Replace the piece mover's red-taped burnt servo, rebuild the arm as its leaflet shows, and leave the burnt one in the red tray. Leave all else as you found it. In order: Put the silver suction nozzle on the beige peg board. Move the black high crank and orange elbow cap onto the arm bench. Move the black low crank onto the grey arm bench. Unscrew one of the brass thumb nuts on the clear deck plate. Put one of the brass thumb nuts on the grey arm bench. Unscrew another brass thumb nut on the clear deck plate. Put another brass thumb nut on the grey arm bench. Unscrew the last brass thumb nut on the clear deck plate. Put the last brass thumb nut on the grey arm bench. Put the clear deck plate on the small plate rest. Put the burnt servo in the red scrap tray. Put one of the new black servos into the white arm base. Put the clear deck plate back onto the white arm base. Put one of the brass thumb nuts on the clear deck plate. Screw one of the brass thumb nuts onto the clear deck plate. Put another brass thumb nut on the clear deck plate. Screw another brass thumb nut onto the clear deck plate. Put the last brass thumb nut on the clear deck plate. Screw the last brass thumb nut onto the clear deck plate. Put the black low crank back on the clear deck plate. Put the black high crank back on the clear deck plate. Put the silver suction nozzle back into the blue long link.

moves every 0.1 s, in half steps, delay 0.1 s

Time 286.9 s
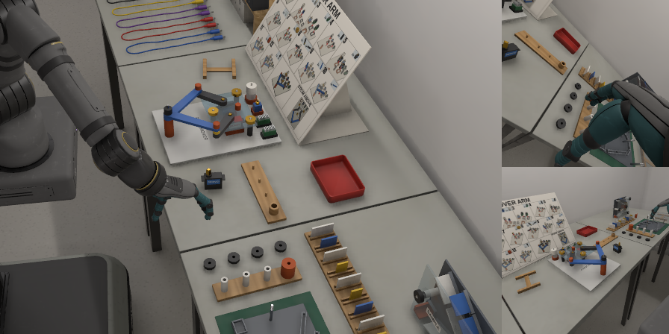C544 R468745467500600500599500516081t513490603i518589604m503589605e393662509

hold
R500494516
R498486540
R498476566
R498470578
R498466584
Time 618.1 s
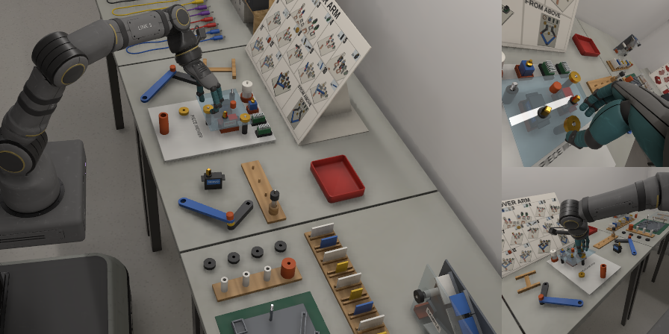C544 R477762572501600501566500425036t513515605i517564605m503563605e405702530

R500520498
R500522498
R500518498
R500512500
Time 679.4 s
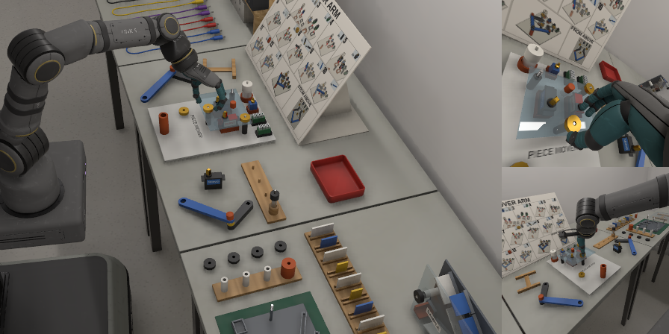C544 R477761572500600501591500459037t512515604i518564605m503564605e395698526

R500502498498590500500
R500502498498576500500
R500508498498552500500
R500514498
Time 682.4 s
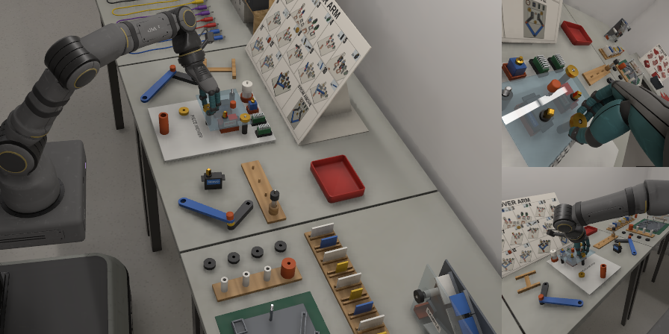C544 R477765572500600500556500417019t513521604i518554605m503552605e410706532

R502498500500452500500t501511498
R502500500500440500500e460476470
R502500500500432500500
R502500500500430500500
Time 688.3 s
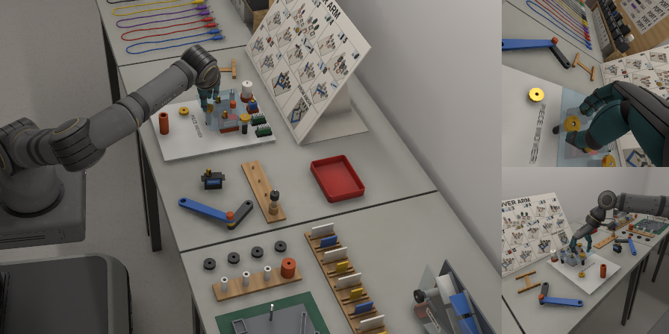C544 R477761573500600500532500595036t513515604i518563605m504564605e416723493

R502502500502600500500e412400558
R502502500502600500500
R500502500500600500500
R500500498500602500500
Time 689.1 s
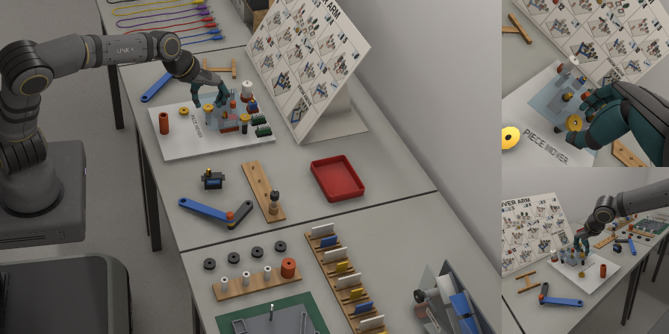C544 R477762572499600500598501518036t513515604i518563605m504564605e391697519

R502494498500602498500
R502498498500602498500
R502500498500602498500
R502502498498600498500
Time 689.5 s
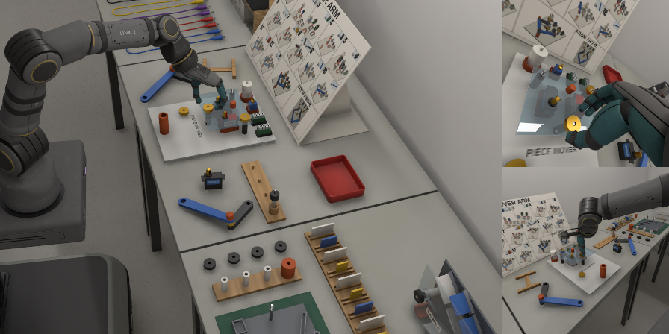C544 R477761572500600501594501466036t513515604i518563605m504564605e395698526

R502502498498590500500e578540534
R500502500498576500500
R498508500498552500500
R498514500
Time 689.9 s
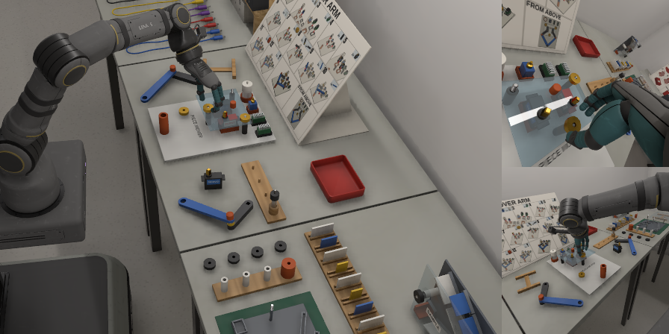C544 R477761572500600501566500425036t513515604i518563605m504564605e407703531

R500518500500512500500
R500520498
hold
hold
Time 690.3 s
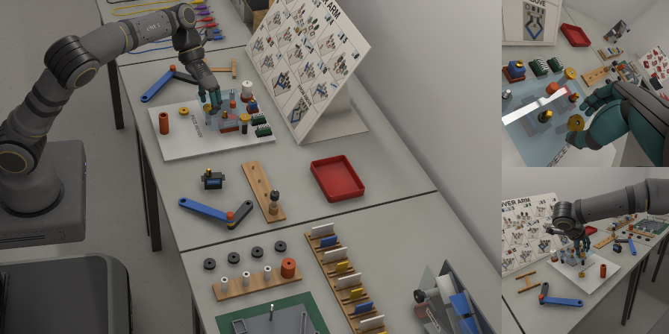C544 R477763572501600500556500417036t513515604i518563605m504564605e410705532

hold
hold
Rt500503500m500498500
Rt500506500i500496500m500495500
hold
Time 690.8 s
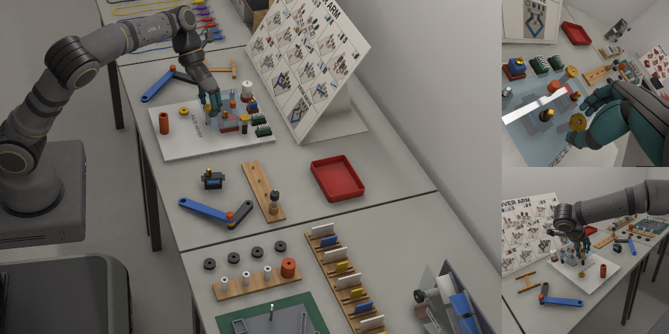C544 R477765572500600500556500417035t513516604i518563605m504563605e410705532

Rt500505500m500495500
Rt500504500i500497501m500495500
Rt500499500i500497501m500495500
Ri500496500m500495500
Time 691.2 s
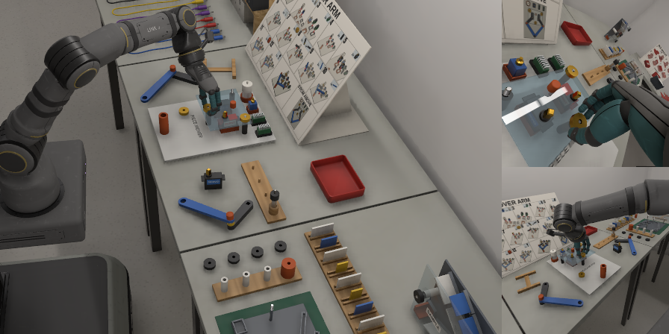C544 R477765572500600500556500417025t513520605i518559605m504557605e410705532

Ri500494500m500495500
Ri500494500m500495500
Ri500495500m500500499
R500500500t500503499i500498499m500499499
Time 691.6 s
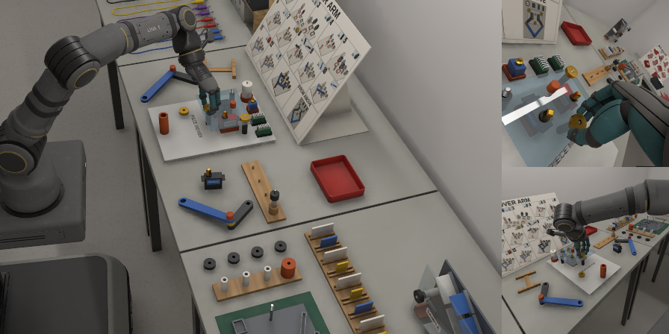C544 R477765572500600500556500417022t513518605i518553606m504553606e410705532

Rt500509498i500495498m500497498
Rt501513497i499493497m500495498
hold
Rt500510498i499492498
hold
R500500500500488500500
R500500500500470500500
R500500500500452500500
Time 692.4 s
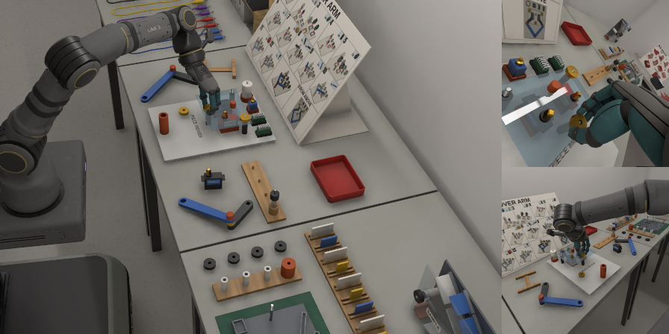C544 R477765572500600500557500418019t513521604i517553605m503553605e410705532

R500498500500440500500e458474470
R500498500500432500500
R500498500500430500500
R498500500500428500500
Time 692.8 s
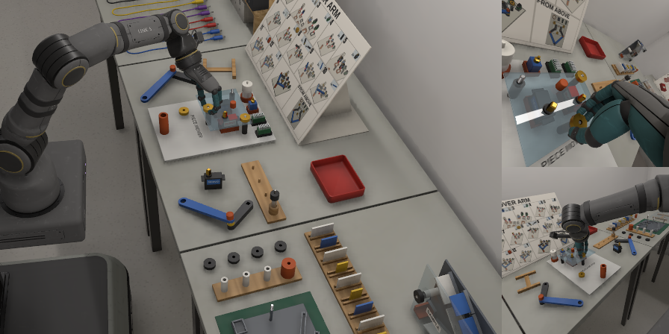C544 R477765572500600500577500436019t513521604i517553605m503553605e405702529

R498500500500428500500t500511497i500492497
R498500500500428500500t500513497i500491497m500495499
R500498500500428500500t500514496i500490496m500494498e452486482
R500498502500428498500t500514496i500489496
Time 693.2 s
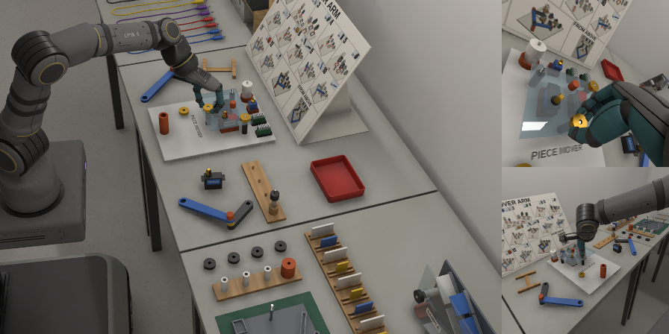C544 R477765573500600500595500470019t513521604i518553605m503553605e396698525

R500500502500428500500m501493497
R500500502500428500500e494502458
R500500500500428500500t500512497i499491497
R500498500500428500500t500513497
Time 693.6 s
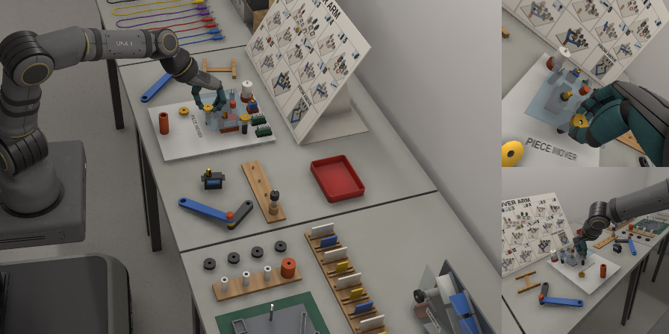C544 R477765573500600500599500512018t513522604i518552605m504553605e392697520

R500498500500428500500t500514496i499491497
R500498500500428500500
R500500500502428500500t500513497i499492498m500494498
R500500500502428500500t500510498i499494498m500495498
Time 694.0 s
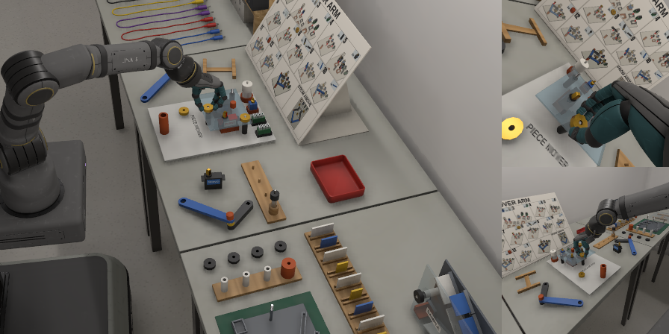C544 R477765573500600499588500548019t513521604i518552605m504553605e398703506

R500500500502428500500
R500500500500428500500i500494498e568584430
R500500498500428500500
R500500498500428500500
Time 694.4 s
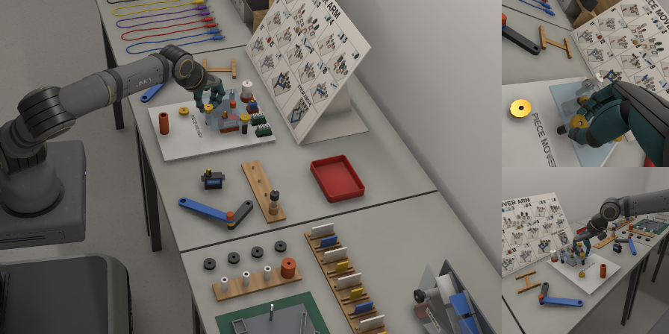C544 R476765573500600500567500574019t512520604i517552605m504552605e405711497

R498500498500428500500
R498500498500428500500
R498500498500428500500
R500500498500428500500
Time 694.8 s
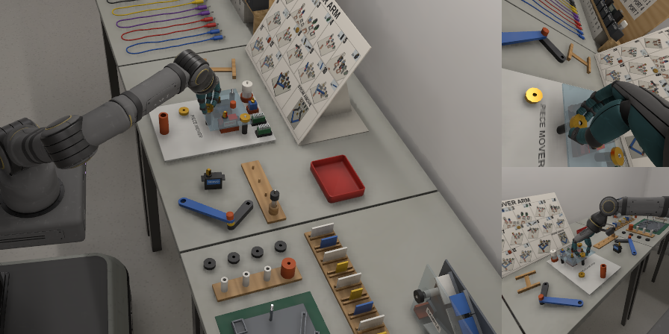C544 R476765573500600500535500594019t512521604i518552605m504552605e415723492

R500500500500426500500
R500500500500426500500t501512497
R500500500500428500500t501514497i499493498
R500500498500432500500t502515496i499492498m500494498e544536548
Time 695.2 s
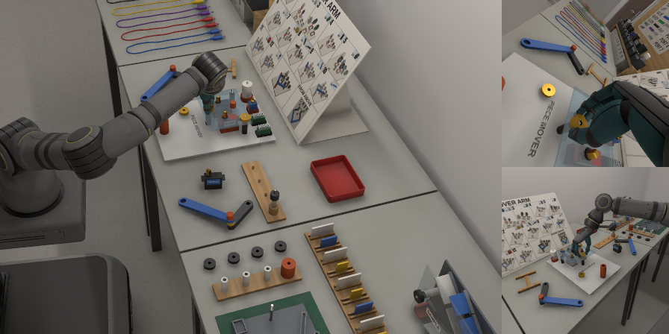C544 R476765573500600500497500600019t512521604i518552605m504552605e423732495

R500500498500438500500t501516496
R500500500500454500500i500491497
hold
hold
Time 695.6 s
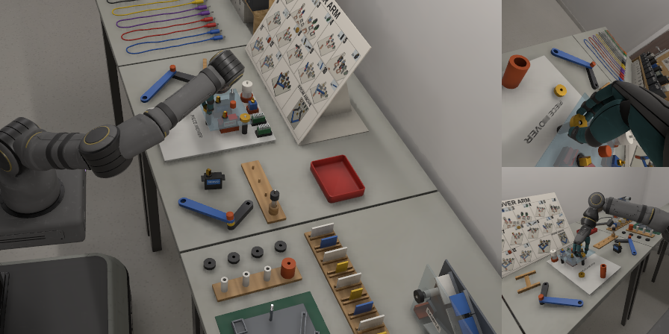C544 R476765572500600501462499592019t513521604i518552605m503552605e430737502

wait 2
Rt500513497i499493498m500495498
Rt500506499i500497499m500498499
Rt500499500i500501500m500501500
Rt500499500i500501500
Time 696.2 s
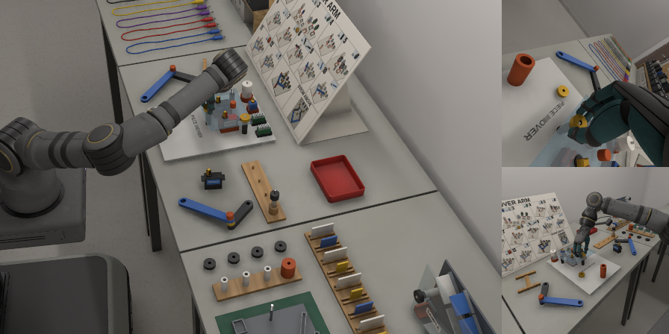C544 R476765573500600500459500591022t513519605i518553605m503553605e430737503

Rt500498500i500502500m500502500
Rt500498500i500502500m500503500
Rt500496500i500505500m500505500
Rt500494500i500509500m500509500
Rt500496500
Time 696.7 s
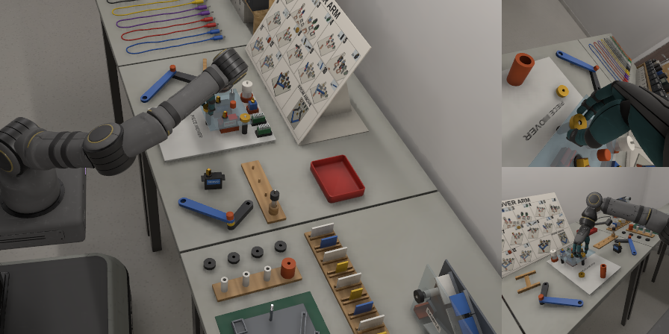C544 R476765573500600500459500591027t513517605i518556605m503557605e430737503

Rt500499500
hold
Ri499501500
R500498498
R500492498
R502484498
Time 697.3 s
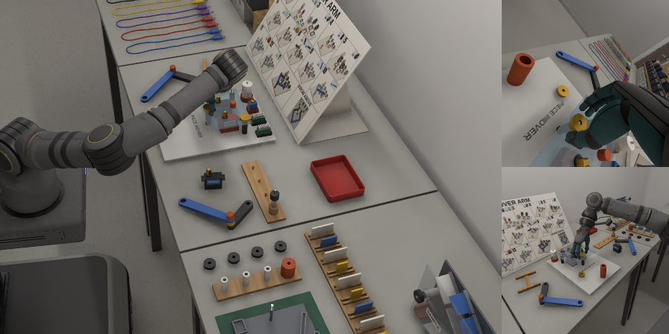C544 R476765573500600500459500591036t513515605i518563605m503563605e430737503

R502480498500512500500
R504478498500530500500
R502484498500554500500
R502490500500576500500e456468446
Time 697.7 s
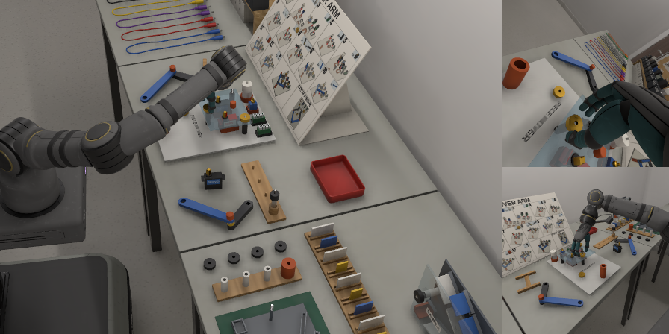C544 R476762572500600500467500594036t513515605i517563605m503563605e429736503

R500496500500590500500
R500498500500598500500
R500500500502600500500
R502500500502600500500
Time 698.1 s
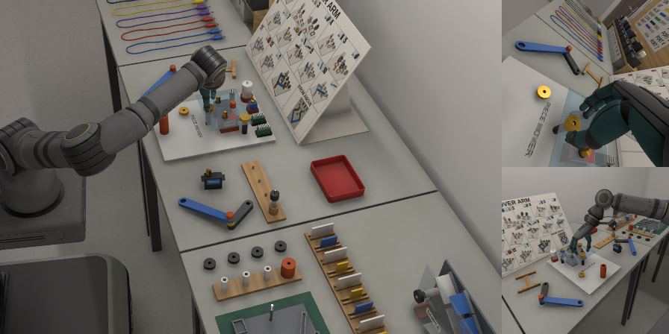C544 R477761572500600499512501599036t513515605i517563605m503563605e422729495

R502500500502600500500
R502500500502600500500e414402532
R500500498502602500500
R500500498502602500500
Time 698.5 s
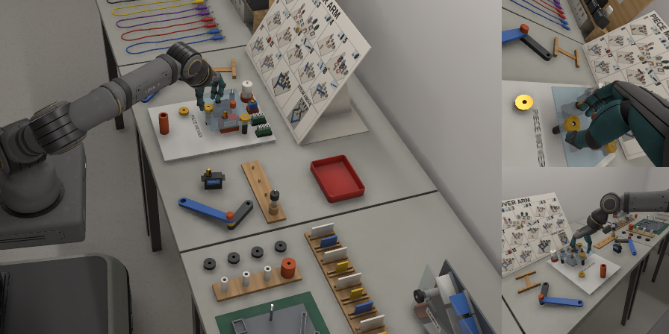C544 R477761573500600499561500579036t513515605i517563605m503563605e409716494

R500500498502602500500
R500500498500600500500
R502500500500600500500e432442628
R502500500500600498500
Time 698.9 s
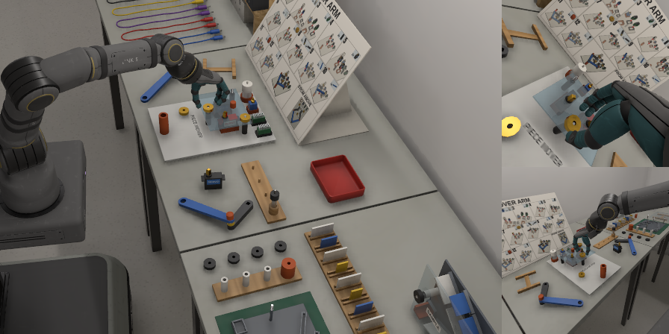C544 R477761572499600500593501537036t513515605i517563605m503563605e396701508

R502498500500602498500
R502494498500602496500
R502494498500602498500
R502496498500602498500
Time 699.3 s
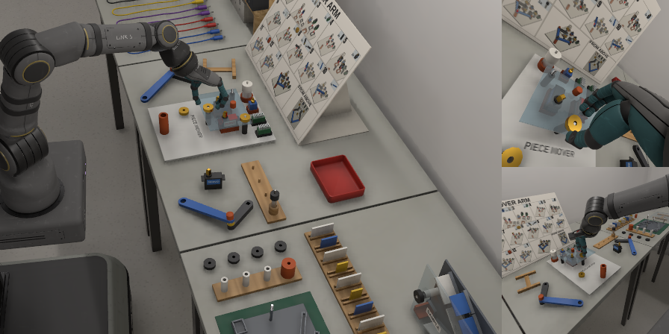C544 R477761572500600500598500479036t513515605i517563605m503563605e393697525

R502500498500602498500e584532524
R500502498500602498500
R500502498498590500500
R500502498498576500500
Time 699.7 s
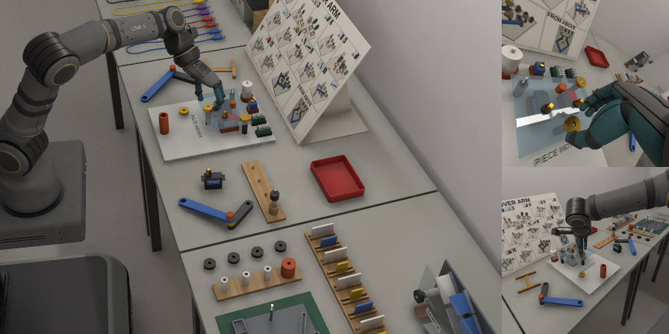C544 R477761572501600501573500432036t513515605i517563605m503563605e405702529

R500506498498552500500
R500512498
R500518498
R500520500
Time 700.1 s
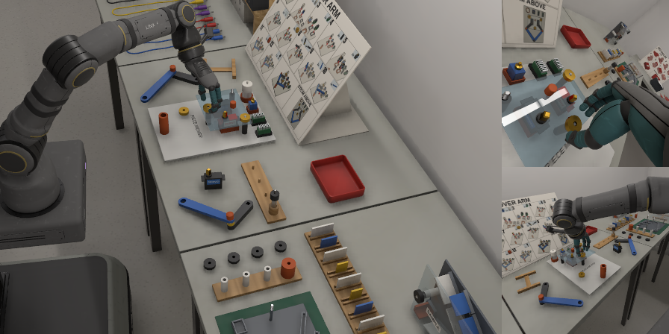C544 R477762572501600500557500418036t513515605i517563605m503563605e409705532

hold
hold
R500504498
hold
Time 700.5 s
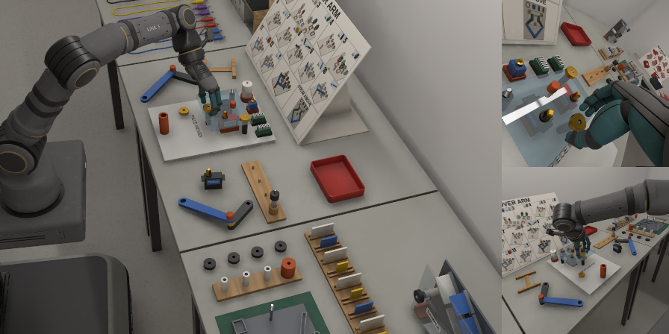C544 R477764572501600500556499417036t513515605i517563605m503563605e410706533

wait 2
Rt500502500i500499500m500499500
Rt500506500i500495500m500495500
hold
Rt499505500i500495500m500495500
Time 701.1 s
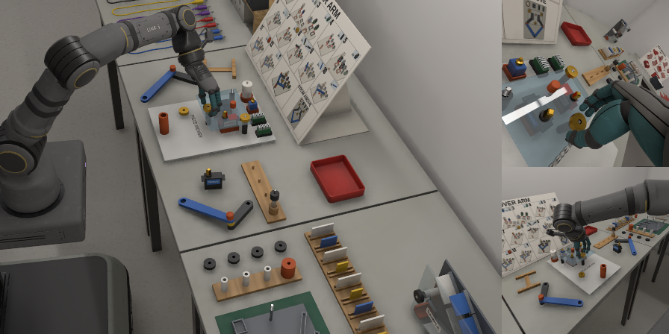C544 R477764572501600500556500417031t513518605i517561605m503561605e410706533

Rt499505500i500495500m500495500
Rt500505500i500495500m500495500
Rt500500499i500495500m500495500
Rt500499500i501500500m500495500
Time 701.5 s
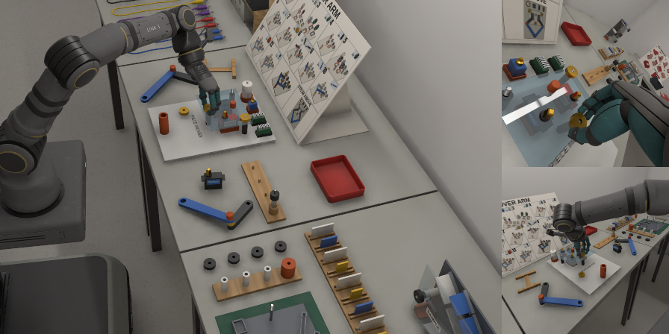C544 R477764572501600500556500417022t513521605i517556606m503555605e410706533

Rt500503499i500498499m500500499
Rt501511498i500495499m500499499
Rt501516496i500492498m500498499
Rt501514497
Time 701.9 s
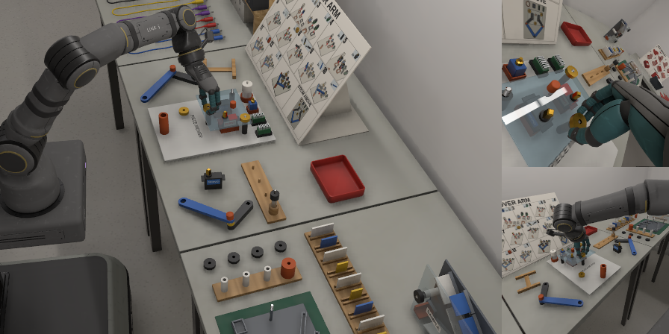C544 R477764572501600500556500417020t513522604i518555605m503554605e410706533

hold
Rt501512497
hold
hold
R502500498500488500500
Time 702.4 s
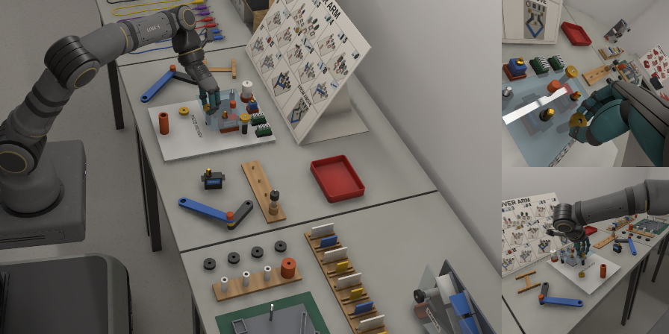C544 R477764572501600500556500417019t512523604i518555606m503554605e410705533

R502500498500472500500
R502500498500452500500
R500498498500440500500t502514496i499491497m500496498e458474468
R500498498500432500500t503515496i499490497
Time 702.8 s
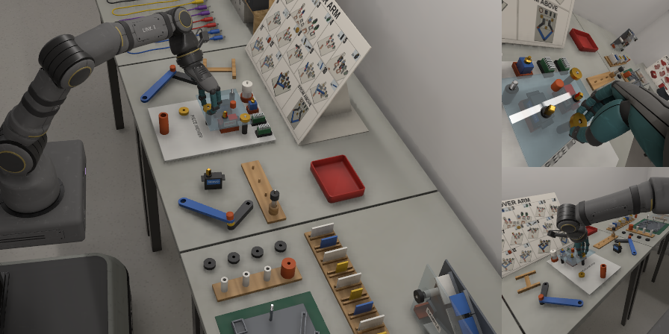C544 R477764572501600500568500426019t512522604i518554605m503554605e408704531

R500498498500428500500t503517495i499489496m501495498
R500498500500428500500m501496499
R500500500500428500500
R500500500500428500500
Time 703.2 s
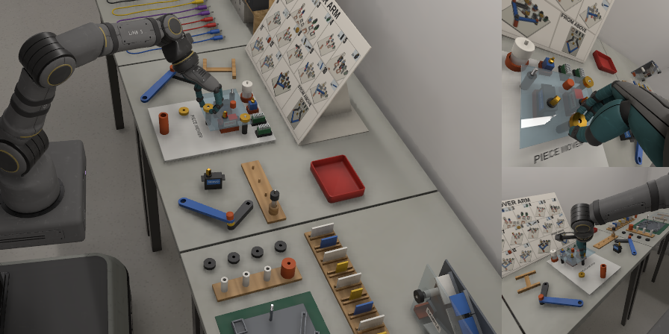C544 R477764572500600500592500460019t513523604i518554605m504553605e398699526

R500500500500428500500
R500500500500428500500e458488482
R500500500500428500500
R500500500500428500500
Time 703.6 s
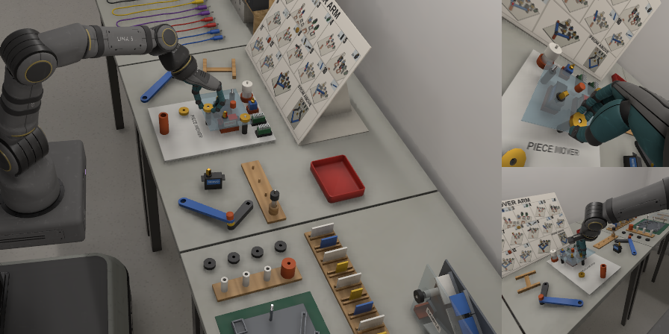C544 R477765572500600500600500497019t513523604i518554605m504553605e391697523

R500498500500428500500e510512436
R500498498500428500500
R502498498502428500500
R502498498502428500500
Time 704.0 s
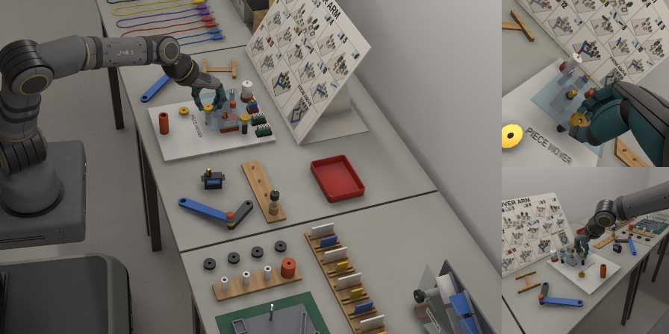C544 R476764572500600500595500530019t513523604i518554605m504554605e392698517

R500498498502428500500
R500498498500428500500
R500498498500428500500
R502500498500428500500
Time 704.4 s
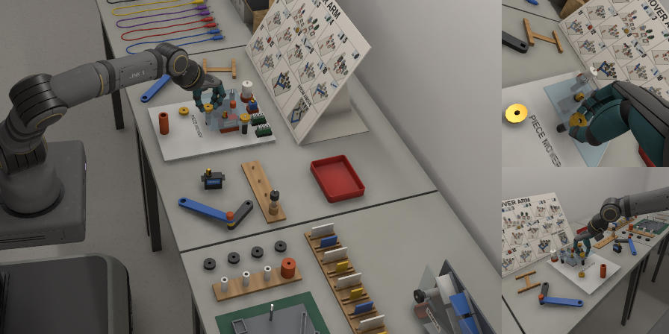C544 R476764572500600500577500564019t513523604i518554605m504554605e400706502

R502500498500428500500
R500502500500426500500
R500502498500428500500
R498502498500428500500
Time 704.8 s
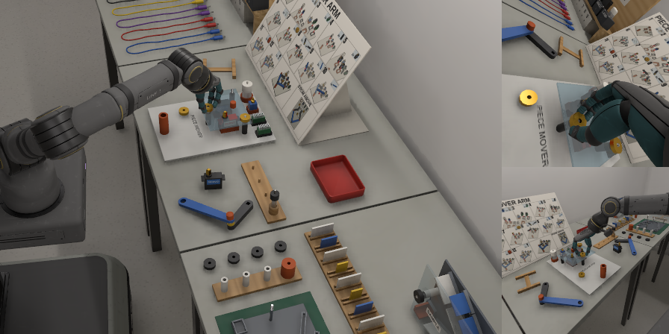C544 R476764572500600500548500588019t513523604i518554605m504553605e410717493

R500500498500428500500e560570500
R500500498500428500500
R500500498500428500500
R500500498500428500500
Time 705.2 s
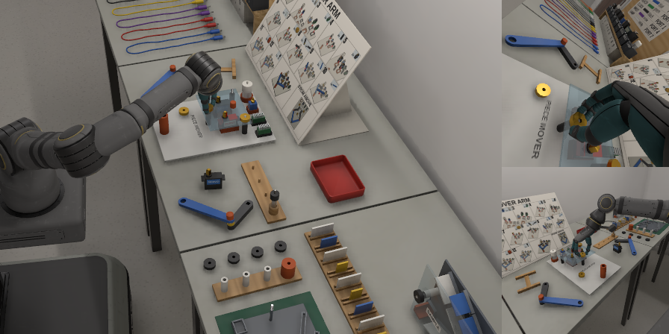C544 R476764572500600500512500599019t513523604i518555605m504554605e419728492

R498498498500428500500
R500498498500432500500
R498498500500438500500
R500498500500454500500
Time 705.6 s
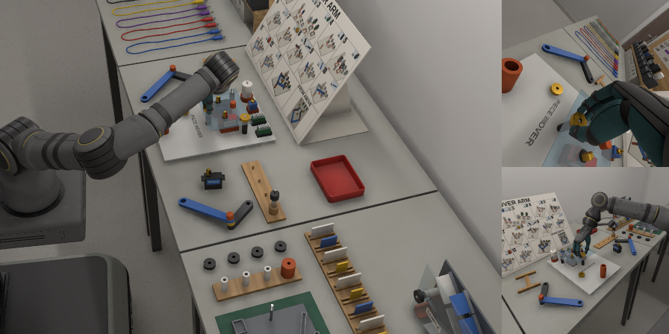C544 R476764572500600500475500597019t513524604i518555605m504554605e426734498

hold
Rm500495497
hold
hold
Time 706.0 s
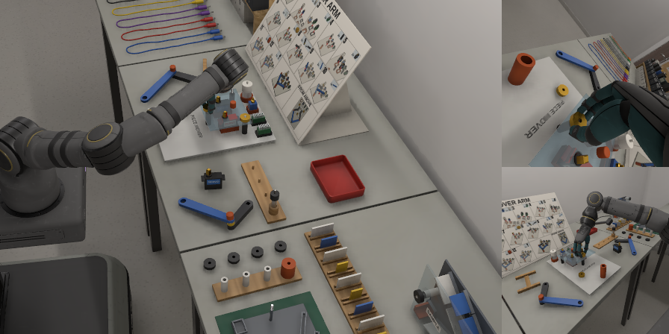C544 R476764572500600501460500591019t513523604i518555605m504554605e430736503

hold
hold
R500496498
R500492498
R500490498
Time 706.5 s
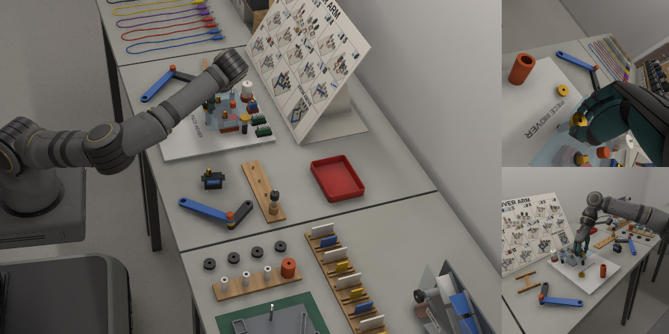C544 R476764572500600500460500591019t513523604i518555605m504554604e430736503

R500490500
hold
hold
hold
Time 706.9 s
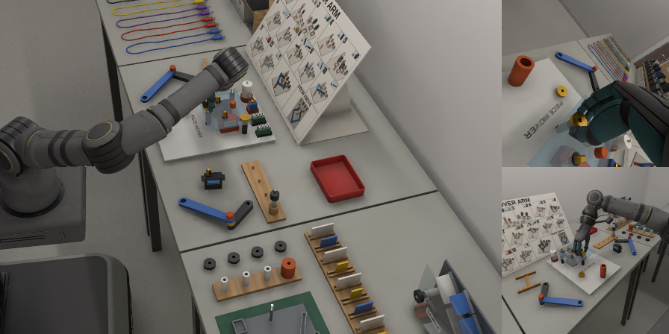C544 R476763572500600500460500591018t513523604i518555605m504554604e430736503

hold
R500496500
R500492498
R500488498
R500484498
R498484500
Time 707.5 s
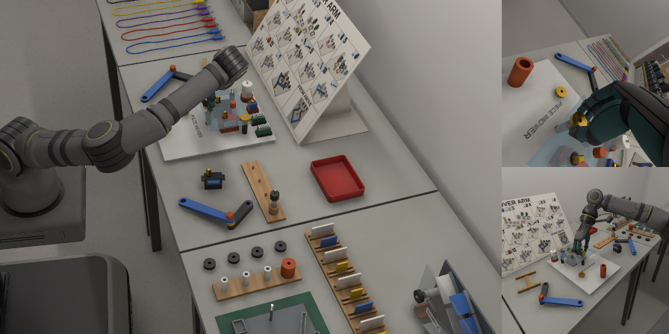C544 R476762572500600500460500592018t513523604i518555605m504554604e430735503

R498486500
hold
hold
hold
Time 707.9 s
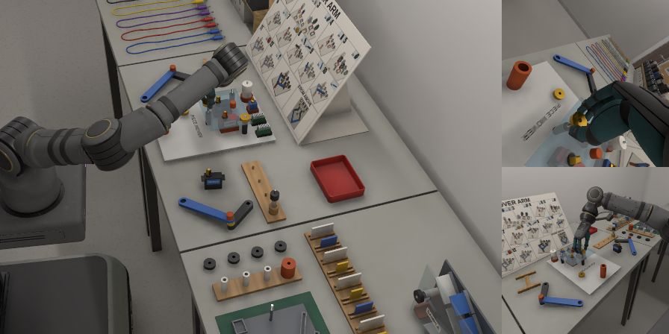C544 R476760572500600500460500592018t513523604i518555605m504554604e429734504

hold
R490494498e498504494
R478490494
R464494488500512500500
R456500482500524500500
